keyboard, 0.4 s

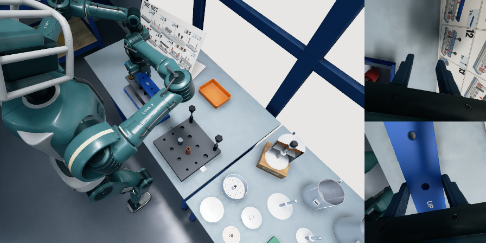R -181 788 658, 0 100 0, 80 0 60, 56. L -218 840 885, 0 100 0, 80 0 60, 40. Base. Camera 1808, 0 88 48, 100 -1 0

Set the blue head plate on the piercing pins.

R> a4 f6 s25 x10
